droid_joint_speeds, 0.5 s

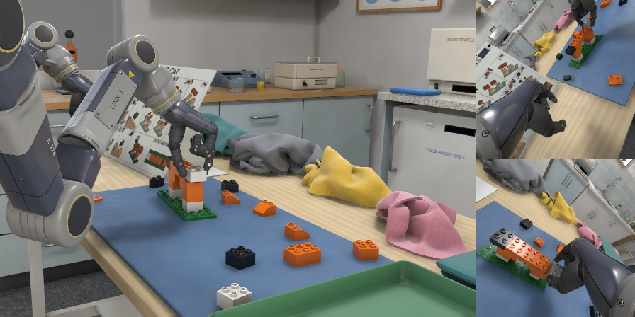R joints -49 37 7 92 -32 -100 35, 475 59 98, 1 0 -100, 99 -11 1, 15, tips 15 26 124, 15 67 125, 6 45 63, -10 43 56, -22 42 51. L joints 70 35 -24 107 57 -114 -42, 378 392 122, 0 -1 -100, -86 51 -1, 25, tips 15 -19 124, 15 -75 125, 6 -44 74, -10 -40 66, -21 -39 59. Torso joints 533. Base. Camera 44 -829 338, 50 84 -22, 86 -51 2

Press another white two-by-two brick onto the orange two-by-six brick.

[-0.01, -0.01, -0.01, -0.01, -0.02, 0.04, 0.03, 1.00, 0.000, 0.000, 0.000, 0.000, 0.000, 0.000, 0.000, 0.000, 0.000, 0.000, 0.000, 0.000, 0.000, 0.000, 0.000, 0.00, 0.00, 0.00, 0.00, 0.00, 0.00, 0.00, 0.74, 0.000, 0.000, 0.000, 0.000, 0.000, 0.000, 0.000, 0.000, 0.000, 0.000, 0.000, 0.000, 0.000, 0.000, 0.000, 0.000, 0.000, 0.000, 0.000]
